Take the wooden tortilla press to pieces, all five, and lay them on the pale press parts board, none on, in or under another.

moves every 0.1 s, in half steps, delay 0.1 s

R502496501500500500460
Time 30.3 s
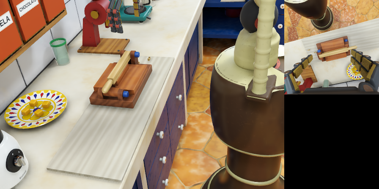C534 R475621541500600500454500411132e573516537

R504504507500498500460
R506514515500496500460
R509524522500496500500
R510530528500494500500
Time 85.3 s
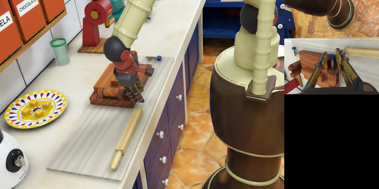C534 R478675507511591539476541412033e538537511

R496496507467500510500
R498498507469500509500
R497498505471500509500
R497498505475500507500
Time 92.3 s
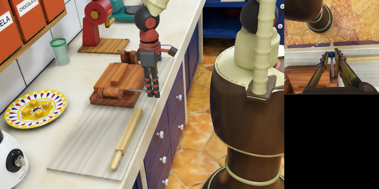C534 R494671507500600500473500404022e563524527

R513478536
R514482542
R516484547
R517484549
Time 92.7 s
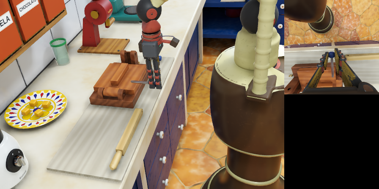C534 R497667515500600500473500404022e569522531

R520486553
R520490554
R519492557
R518494559
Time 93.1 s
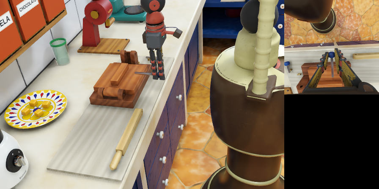C534 R501665527500600499473499404022e574521534

R518494561
R519496563
R519496565
R519498565
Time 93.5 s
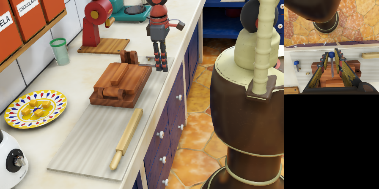C534 R504664538500600499473499404022e577520536

R517500564
R515502564
R513500565
R511500566502498499500
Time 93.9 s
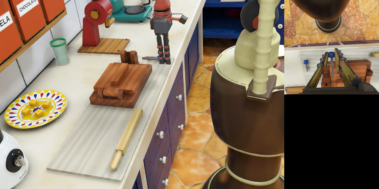C534 R507665552500600499473499404022e578520539

R509502564
R506504563
R499506561
R494506556
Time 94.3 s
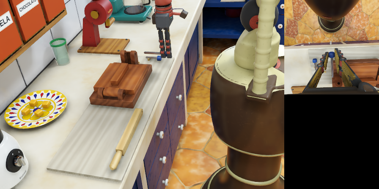C534 R509666568500600499474499404022e575521543

R484512551
R474516545
R470522534
R471524523502500501500
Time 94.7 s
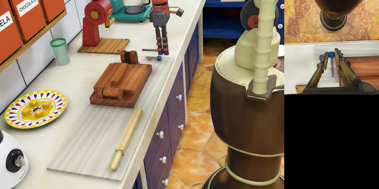C534 R504670579501600499474500404022e566524549

R475526514
R479526506
R486526502
R488524501
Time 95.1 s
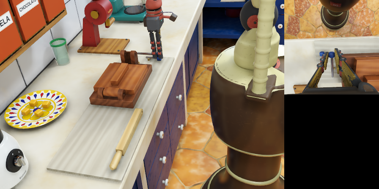C534 R499675581501600500474500404022e560527551

R494524500
R498518501
R500508500
hold
